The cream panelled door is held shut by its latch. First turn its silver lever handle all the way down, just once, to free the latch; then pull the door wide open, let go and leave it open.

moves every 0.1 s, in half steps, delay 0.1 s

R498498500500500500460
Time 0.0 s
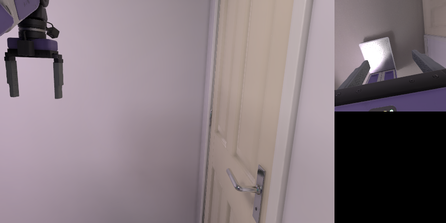C510 R410525412500600500600500498110e414497337

R506502497500500498500e493494493
R517508494502500496500e482488480
R537516490501500494500e481496474
R557524486503498490500e483510472
R574532482504498485500e474506465
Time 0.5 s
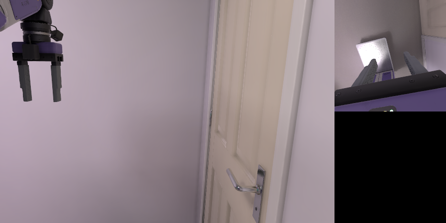C510 R417528410503600500600497499070e411496334

R588538478504498481500e469504461
R594540477504498479500e472508463
R594540477505498477500e472510465
R596540477505496477500e476518468
R596540477505496477500e485532475
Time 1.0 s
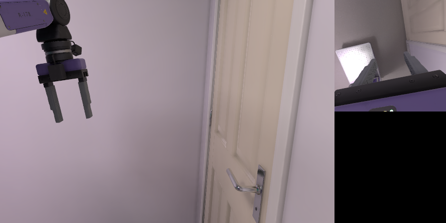C510 R441539404520598504598480500070e404498325

R596540479505498475500e492542481
R596540479505498475500e494548483
R596540479505496475500e501566490
R598538481505496473500e501578490
R598538481507498473500e497568492
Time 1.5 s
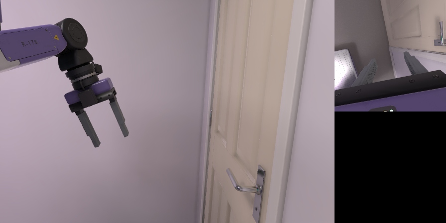C510 R468550398539591510592460502070e403510320

R596538481507498471500
R597536483507496469500
R599534483507496469500e489558493
R599534483506496467500
R597532485508496465500
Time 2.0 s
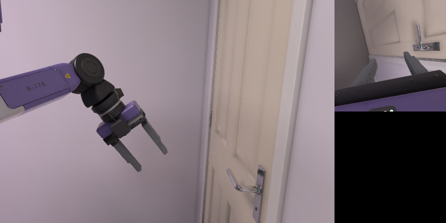C510 R495561393561578516578438502070e401528318

R593530488508496463500
R587526490508496463500
R580520493508496461500e487572513
R572518496508496461500
R562512497510496463500
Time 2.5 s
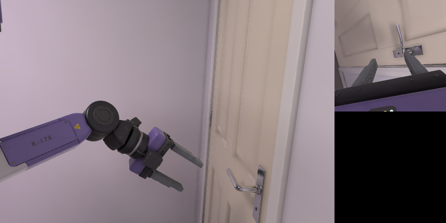C510 R519569390582552523554416500070e399547321

R555508502510496463500
R545504503508496465500
R533500504507496469500
R521496504505498475500
R511496505504498483500
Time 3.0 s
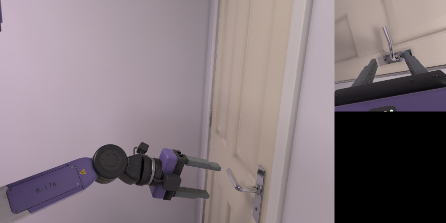C510 R532571390592524530527404496070e396564327

R504498504503500490500
R502496502502500496500
hold
hold
hold
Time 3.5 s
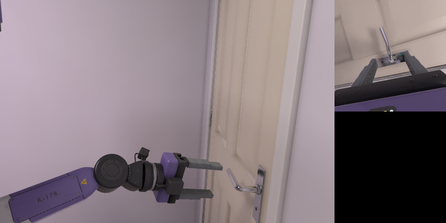C510 R534571391593518531521402494070e395569330

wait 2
R496496498
hold
R498496500
hold
R498496500
R500498500500500500476
R507498505
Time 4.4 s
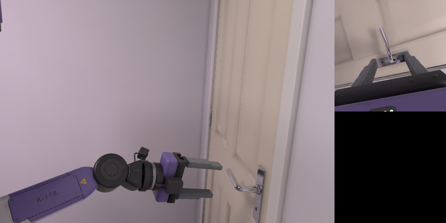C510 R533571391593518531521402494070e395569330

R517500512
R532504521
R545508527
R556510530
R559508528
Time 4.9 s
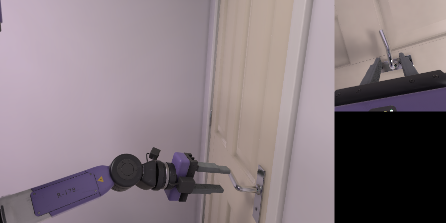C510 R544573397593518531521402494046e404567338

R553508524
R542504517
R527502511
R517500504
hold
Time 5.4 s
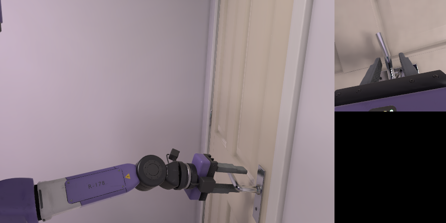C510 R554575401593518531521402494046e412562346

hold
R498498500
hold
R498496500500500500460
R498496498500500500460
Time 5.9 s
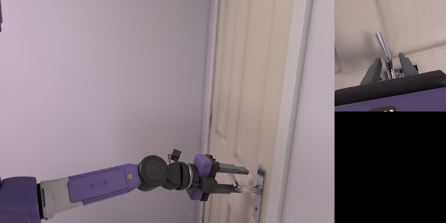C510 R555575401593518531521402494046e412562347

R498496498500500500460
R498498500500500500471
R498492500500500498500
hold
hold
R498494500494500499500
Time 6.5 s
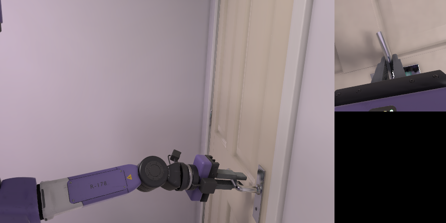C510 R555576401593518531521402494015e412562347

R500498498488500499500
R500502498478500498500
R500506498470500499500
R500508496464500500500
R499510494462500500500
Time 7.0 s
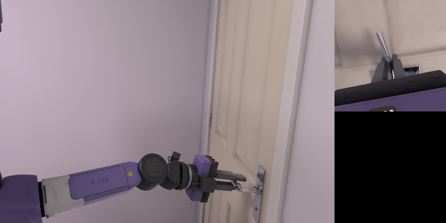C510 R555578401594522528521402507015e413561347

R499510494460500500500
R499510492460500500500
R499510490460500500500
R499508490458500501500
R499508488458500501500
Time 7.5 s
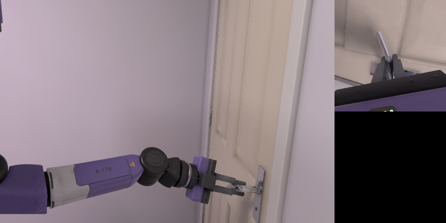C510 R555582399593530519521411539015e416555347

R499506488460500500500
R499506488464500502500
R499504488468500502500
R499504488474500501500
R499504488480500500500
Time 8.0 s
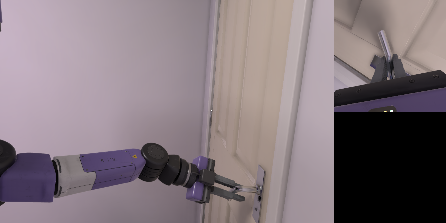C510 R555584397593535509521427565017e418549348

R499506490486502502500
R499506490
hold
hold
R489506491
R477506491492506501500
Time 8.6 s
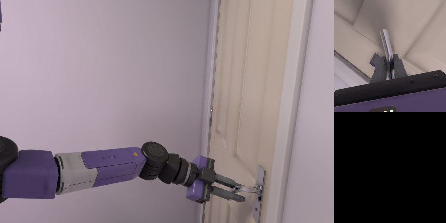C510 R555584397593535507521431569019e419548348

R457506493492508501500e488506479
R443506494494510503500
R426506500496512502500
R414504504500514504500
R403502513510514503500
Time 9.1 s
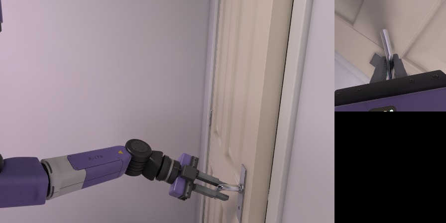C510 R542584398594535499526431567019e414553342

R402500521520512502500
R403496529528510501500
R407490535532506500500e462546488
R410488540534504500500
R414486542534502498500
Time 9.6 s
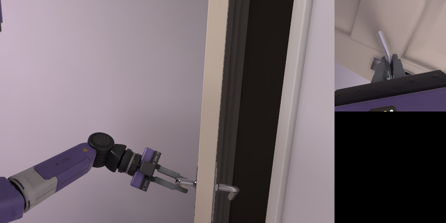C510 R515583405593536497533418546016e403567337

R417484546536498496500
R415484550536496494500
R411482554535496492500
R408482561535494490500
R407482565533490490500e440558521
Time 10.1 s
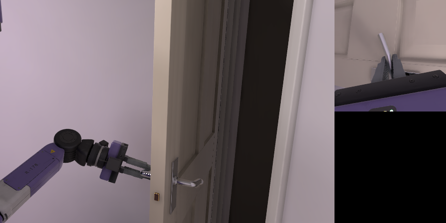C510 R492580417595530506529406515015e389584340

R407482569529488489500e442550523
R407484571525488489500e447546526
R408484575523486489500
R410486578517486490500
R414488580513486490500
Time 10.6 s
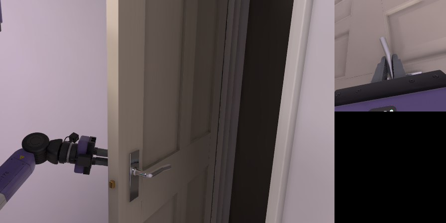C510 R467576434597516519518402490015e373600348

R417488584511484491500
R417490588509484493500e501510530
R420492592505484493500e518506534
R424492593504484496500e510514551
R427490599505480493500e494518551
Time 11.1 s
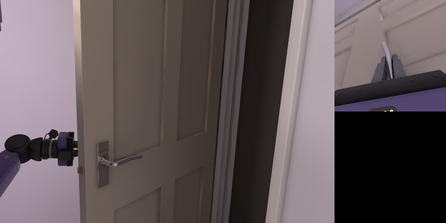C510 R445575455596506527511402482016e369606360

R427490603505480493500e482520556
R433490600505484493500e469522568
R435490602507484491500e458522571
R439488603507484491500e440522573
R443490603507488491500e408518581
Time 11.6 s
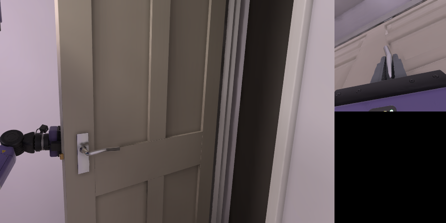C510 R426575480594503535509402482018e358613381

R447490605507492491500
R453490602
R457492601507498493500e378476598
R461494599507502493500e402462597
R465494603507504493500e426454597
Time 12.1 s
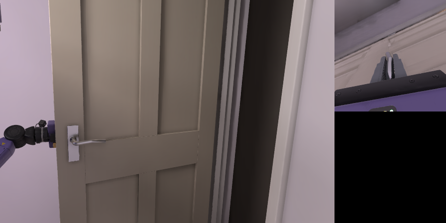C510 R413574508593499537506402482018e323613411

R467494604507506493500e450450596
R473494602507510493500e461438603
R477496601506512495500e466424606
R481496599506514495500e484418606
R486496594504514496500e505416600
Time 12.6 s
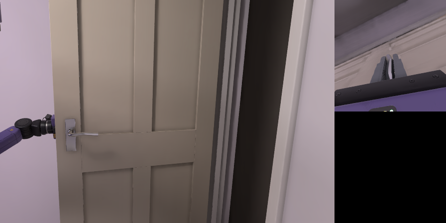C510 R404574536596497526502402480018e305594441

R491496582504512496500e524424588
R494496569504510496500e534428573
R496496555504506496500e543442562
R499496542504504496500
R499496528502504496500
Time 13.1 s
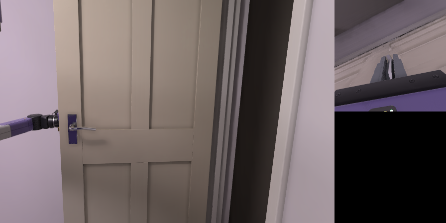C510 R401574558599497513500402480018e311571466

R500494518501502494500
R501494506
hold
hold
hold
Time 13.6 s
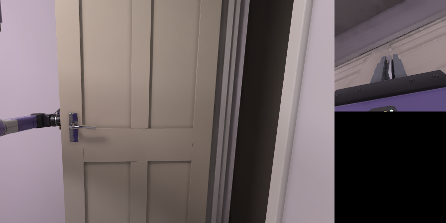C510 R401574563599497511499402480018e318564472

hold
R504494496
R505492493
hold
hold
hold
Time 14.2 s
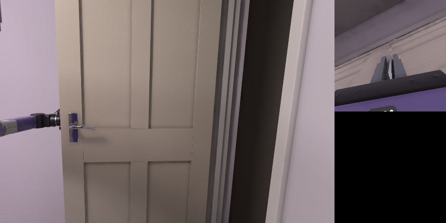C510 R401574562599497511499402480017e317565471

R500494496503500494540
R494494497503500494540
R481494496504500496540
R469500495
R447500494
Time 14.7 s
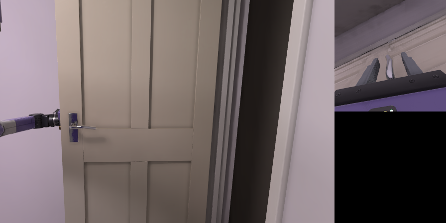C510 R398574562599495511498402479059e316565471

R427500492500498498500
R407498496500492498500
R399498497500484500500
R399496499500472500500
R405494497500466500500
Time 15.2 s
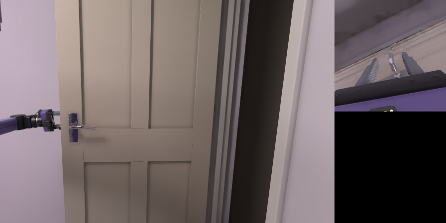C510 R375574562598495521499402479061e304569464

R415494491500470500500
R422494487500478500500
R444498486500488500500
R465498490
R485496494502498500500
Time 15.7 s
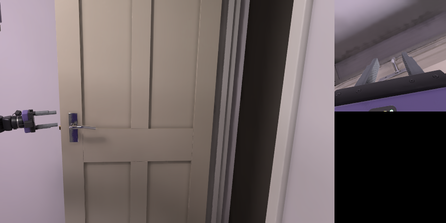C510 R355574559591495541504402479061e288580446

hold
R502498500500500500500
hold
hold
R502496498
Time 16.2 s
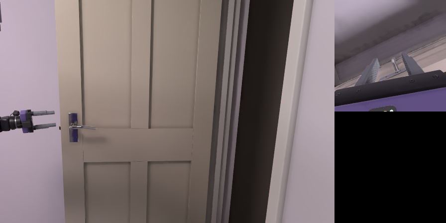C510 R353574559591494542504402479061e287580445

hold
hold
hold
hold
hold
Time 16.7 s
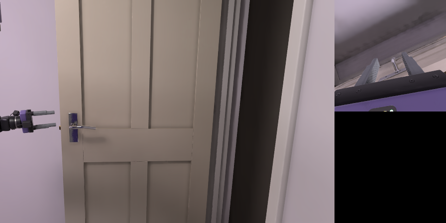C510 R353574559591494542504402479061e287580445

hold
hold
hold
hold
hold
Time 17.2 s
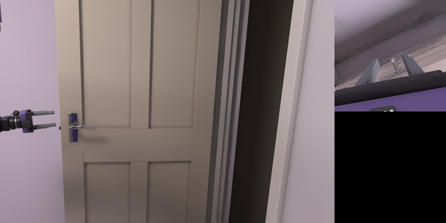C510 R353574559591494542504402479061e287580445

done
